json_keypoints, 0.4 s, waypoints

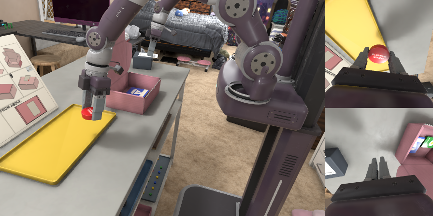R 515 -277 944, 13 21 -97, -37 92 15, 10. L 506 309 904, 9 15 -98, -85 53 0, 56. Base. Camera 151 875 1283, 20 -86 -47, -96 -28 10
{"right": {"points": [499.4, -302.7, 1060.4, 521.0, -291.0, 942.0, 510.0, -263.5, 946.5]}, "left": {"points": [495.5, 290.4, 1021.9, 474.0, 328.9, 903.9, 538.8, 288.3, 903.6]}, "base": [0.0, 0.0, 0.000]}

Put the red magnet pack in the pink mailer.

{"right": {"points": [499.2, -303.0, 1060.3, 520.9, -291.3, 942.0, 510.0, -263.7, 946.5]}, "left": {"points": [472.0, 173.8, 1036.4, 470.4, 214.9, 918.2, 508.1, 154.1, 918.2]}, "base": [0.1, 0.1, 0.000]}
